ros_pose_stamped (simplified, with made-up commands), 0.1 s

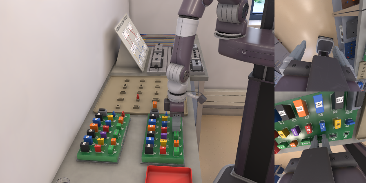R 449 -225 45, 0 0 -100, -87 -49 0, 16. L 523 195 193, 0 0 -100, 0 -100 0, 94. Base. Camera 1205 176 644, -70 -54 -46, -59 81 -4
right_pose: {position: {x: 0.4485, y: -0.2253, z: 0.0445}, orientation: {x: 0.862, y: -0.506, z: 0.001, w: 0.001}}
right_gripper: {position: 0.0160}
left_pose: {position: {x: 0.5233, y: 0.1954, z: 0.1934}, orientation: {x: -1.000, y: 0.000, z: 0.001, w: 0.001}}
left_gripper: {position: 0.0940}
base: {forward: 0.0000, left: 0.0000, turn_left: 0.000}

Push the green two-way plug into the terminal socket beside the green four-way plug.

right_pose: {position: {x: 0.4488, y: -0.2250, z: 0.0445}, orientation: {x: 0.862, y: -0.506, z: 0.000, w: 0.001}}
right_gripper: {position: 0.0340}
left_pose: {position: {x: 0.5233, y: 0.1956, z: 0.1933}, orientation: {x: -1.000, y: 0.000, z: 0.001, w: 0.001}}
